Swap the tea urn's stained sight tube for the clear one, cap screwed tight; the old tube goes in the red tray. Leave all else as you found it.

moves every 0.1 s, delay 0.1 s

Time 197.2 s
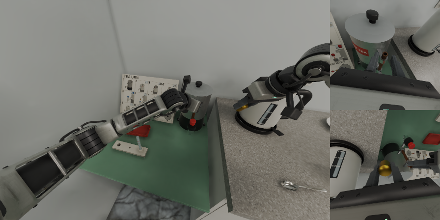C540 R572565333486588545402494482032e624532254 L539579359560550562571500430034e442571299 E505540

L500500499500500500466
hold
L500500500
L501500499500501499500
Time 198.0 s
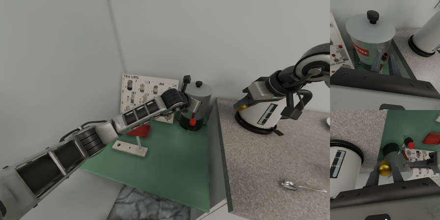C540 R572566333486588545402494482032e624532254 L539579359560551562572500430021e442571299 E505540

L501456499
L501435499
L499431495
L498458499
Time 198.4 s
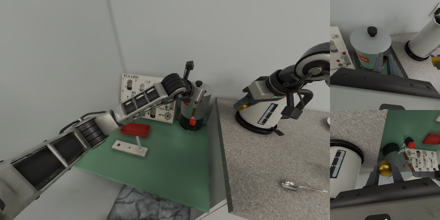C540 R573565334486588545402494482032e625532254 L540560359561549562571500430013e444562305 E505540

L500460502
L500463501
L498469500500500501500
R500500500 L492481505500502505500
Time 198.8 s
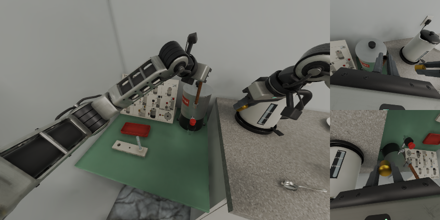C540 R573566333486588545402494482032e624532254 L539544359561550562571500430013e446554307 E505540

L485491511499504510500
L478501515498505514500
L475508516498506517500
L473513516497506518500
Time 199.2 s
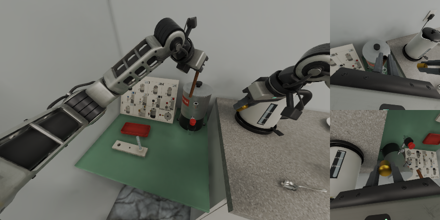C540 R573566333486588545402494482032e624532254 L534539363557558558567508426013e445545309 E505540

L472516514497506518500
L472521511497507518500
L471527508498507518500
L470532505498506517500
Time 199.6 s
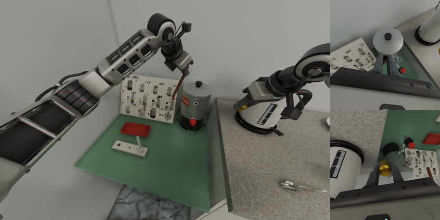C540 R573566333486588545402494482032e624532254 L522547369544574550555522419013e442540310 E505540

L470537502497506518500
L470541500496506518500
L470543498496506518500
L469544498497506518500
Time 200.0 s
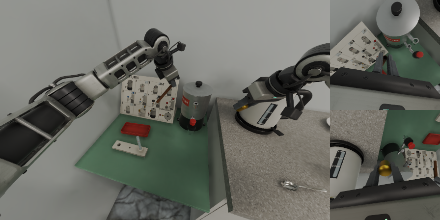C540 R573566333486588545402494482032e624532254 L509562370527586543540531414013e437541309 E505540

L470544498497506518500
L470544498497506518500
L470544498497506518500
L468544498497506518500
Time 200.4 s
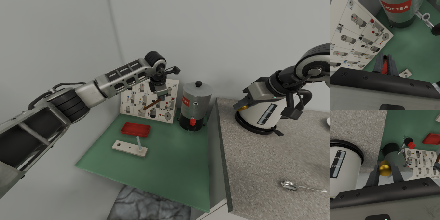C540 R573566333486588545402494482032e624532254 L495582369507592538522536409013e434545308 E505540

L469542498497506517500
L469542498497506517500
L469542498497506518500
L470542498496507518500
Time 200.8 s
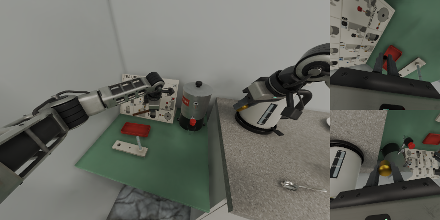C540 R573566333486588545402494482032e624532254 L480603368482592534502535406013e432551307 E505540

L471542498497506517500
L476541499498505514500
L483539499498504510500
L490531499499502506500
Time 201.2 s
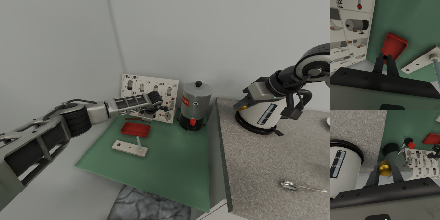C540 R573565333486588545402494482032e624532254 L469619368465588532487530405013e434555305 E505540

L496523499
L499513500
L500505500500500500500
hold
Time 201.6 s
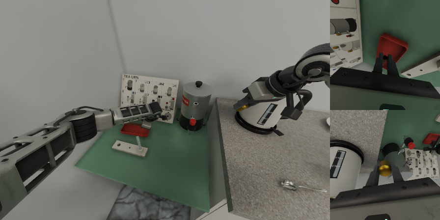C540 R573566333486588545402494482032e624532254 L466630368461586532484528405013e437560304 E505540

hold
hold
L499508499498500501500
L498517498496500501500
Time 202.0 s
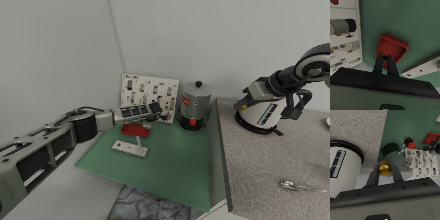C540 R573566333486588545402494482032e624532254 L466630368461586532484528405013e437560304 E505540

L498522497495500502500
L498521497496500502500
L498517497497500501500
L499512499499501500514
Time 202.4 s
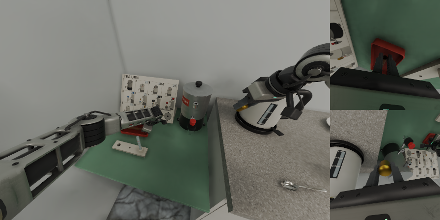C540 R573566333486588545402494482032e624532254 L466640366459587526483521404013e443563303 E505540

L500506500500501500509
hold
hold
L500503499
L500500499
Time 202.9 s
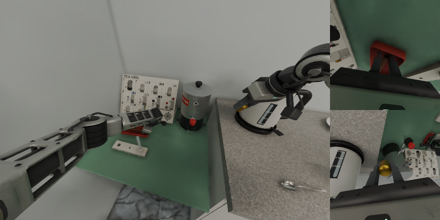C540 R573566333486588545402494482032e624532254 L465641367458587526482520404021e444564303 E505540

L500494499
L499482500
L500471500500498499513
L501464499502493496500
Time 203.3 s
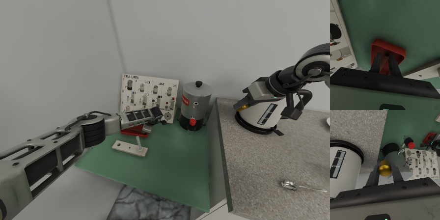C540 R573566333486588545402494482032e624532254 L465636366459587526483520404022e440561304 E505540

L504463497504489492500e481488502
L506470494504486490500e483494499
L507480491504484490500e487497499
L508485491505484490500
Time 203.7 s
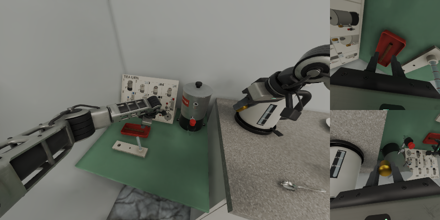C540 R573566333486588545402494482032e624532254 L467624365464590524499526403035e434559304 E505540

L509485492506484490500
L509485491505484490500
L508485491505485490500
L508485491505485489500
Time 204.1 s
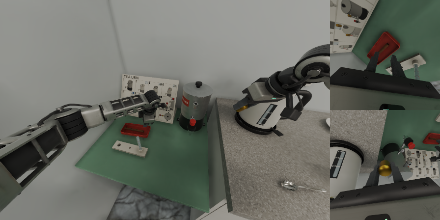C540 R573566333486588545402494482032e624532254 L471615360474593524530531410035e428558303 E505540

L508485491505484489500
L509484491505484490500
L509484492505485490500
L508484492505485490500
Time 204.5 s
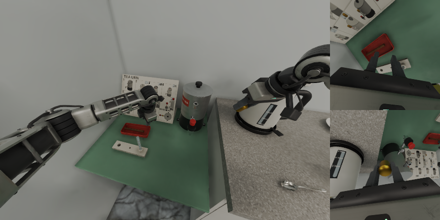C540 R573566333486588545402494482032e624532254 L474609357482595526552532421035e424558302 E505540

L508485492505484490500
L506486490504484490500
L503487487504484489500
L500489484505485489500
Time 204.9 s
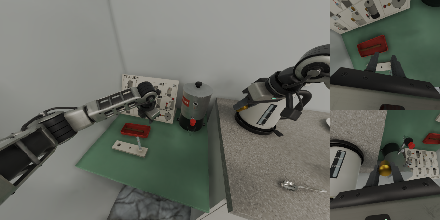C540 R573566333486588545402494482032e624532254 L478602352491595530576526440035e419560300 E505540

L496492481505485490500
L491495477505484490500
L487497473505484490500
L484499470505485490500
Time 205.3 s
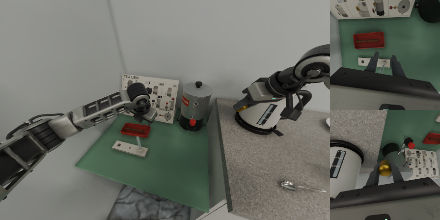C540 R573566333486588545402494482032e624532254 L475599343499593536591516462035e410564293 E505540

L482500469505485490500
L482501470504485490500
L484502473504487491500
L490506482502492495500
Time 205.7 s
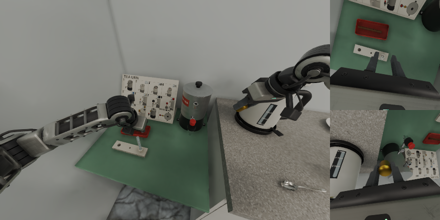C540 R573566333486588545402494482032e624532254 L468598331503590543598505482035e401566285 E505540

L495509492501496498500
L498508498
L499505499
L499501499500500500500
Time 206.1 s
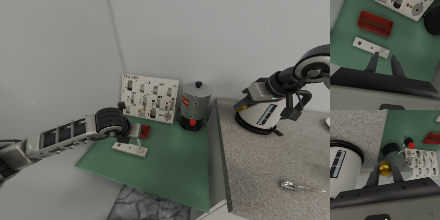C540 R573566333486588545402494482032e624532254 L465601326504589545599500490035e396567279 E505540

L500500500
hold
hold
L501507504
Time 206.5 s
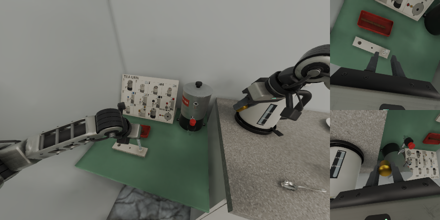C540 R573566333486588545402494482032e624532254 L465602326504589545599500490035e396567279 E505540

L503514508500501500500
L504519510
L504520510
L503517508
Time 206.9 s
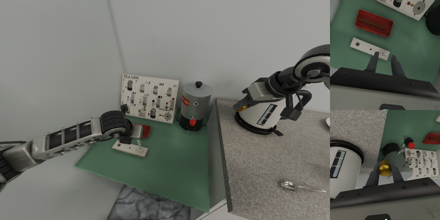C540 R573566333486588545402494482032e624532254 L466607329505589545599500489035e397569279 E505540

L502511507
L501506503
hold
hold
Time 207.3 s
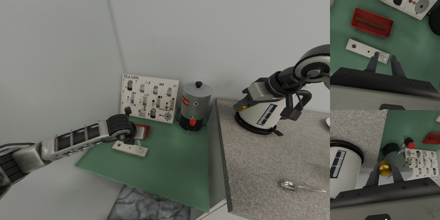C540 R573566333486588545402494482032e624532254 L467612332505589545599500489035e399571279 E505540

L500500500500501500465
hold
hold
hold
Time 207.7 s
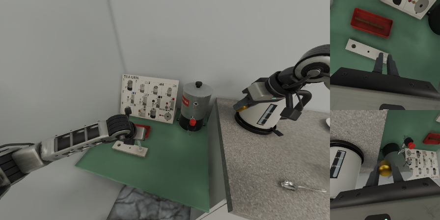C540 R573566333486588545402494482032e624532254 L467612332505589545599500488012e399571279 E505540

L500499500
L500494500
L500486500
L500474500
L501463501
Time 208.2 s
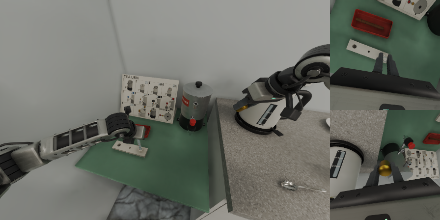C540 R573566333486588545402494482032e624532254 L467608332505589545599500488013e398569280 E505540

L504456502
L510453504500502500500
L521456508500504500500
L531461512500506500500e528483531
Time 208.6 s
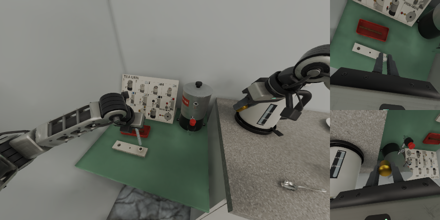C540 R573566333486588545402494482032e624532254 L469591333506589545599500487013e401565286 E505540

L536464515500508500500e530473532
L538464516500508500500e528466530
L538465515500508499500e529469525
L538465515500508499500e530469521
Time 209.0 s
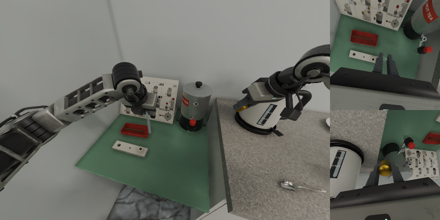C540 R573566333486588545402494482032e624532254 L486573340511589544597500475013e417551302 E505540

L538465515500508500500e530468518
L538465515501508500500e533469515
L538465515501508499500
L538465515500508499500
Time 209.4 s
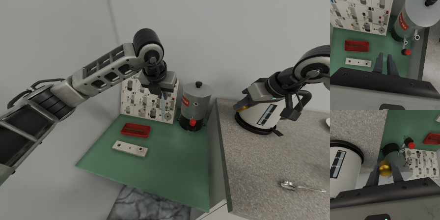C540 R573566333486588545402494482032e624532254 L501560345516589543594500465013e428540308 E505540

L539468516500508500500
L542472517501509500500
L546481518501509499500
L547490519501509499500
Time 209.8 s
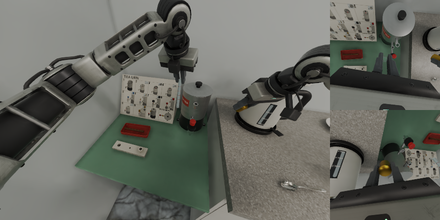C540 R573566333486588545402494482032e624532254 L518546352521589540588500453013e445529310 E505540

L543498518501508500500
L536503515501506500500
L522507509501504499500
L509508504
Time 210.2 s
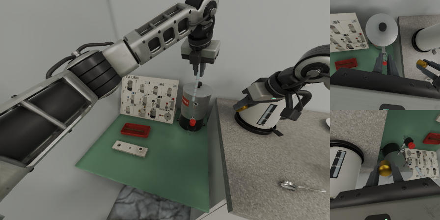C540 R573566333486588545402494482032e624532254 L538544360526589537582500443013e466523307 E505540

L502507502
L501504501
hold
hold
